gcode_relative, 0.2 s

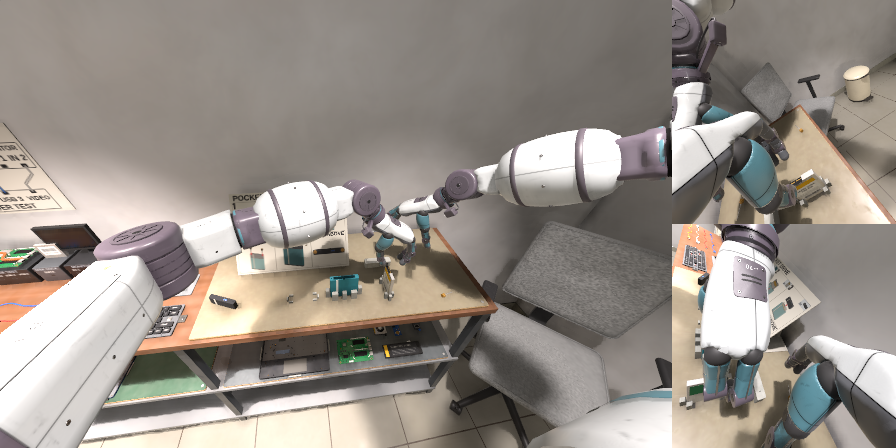R 653 -412 176, 0 0 -100, 80 60 0, 119, tips 21 -14 152, 30 130 154, 6 130 154. L 574 -322 160, 0 0 -100, 14 99 0, 42, tips 21 -27 153, 30 -89 155, 6 -90 155. Camera 145 -22 675, 77 -21 -61, -26 -97 0

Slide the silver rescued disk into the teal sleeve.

T1 G91 G1 X0.0 Y0.1 Z0.0
T2 G91 G1 X-0.6 Y0.9 Z-11.7 A0.0 B0.0 C0.0 S41.9
